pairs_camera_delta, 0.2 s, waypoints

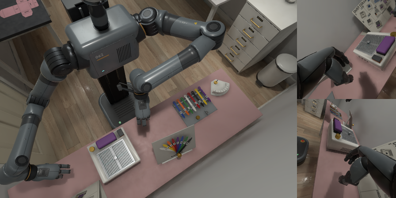R -442 350 846, -2 38 92, 100 3 1, 52, tips 17 12 124, 27 81 125, 6 81 125, -13 40 66. L -42 87 840, -3 39 92, -19 -91 38, 38, tips 17 -19 123, 26 -74 125, 6 -74 124, -13 -40 67. Base. Camera 1043, 3 -38 -92

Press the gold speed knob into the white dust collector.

R: position x=+0 y=+0 z=+0 thumb thumb_x=+0 thumb_y=+0 thumb_z=+0 index index_x=+0 index_y=+0 index_z=+0 middle middle_x=+0 middle_y=+0 middle_z=+0 ring ring_x=+0 ring_y=+0 ring_z=+0 | L: position x=+10 y=-5 z=+2 rotation rx=+0.3 ry=+0.1 rz=-0.1 grip=+1 thumb thumb_x=+0 thumb_y=+1 thumb_z=+0 index index_x=+0 index_y=+0 index_z=+0 middle middle_x=+0 middle_y=+0 middle_z=+0 ring ring_x=+0 ring_y=+0 ring_z=+0
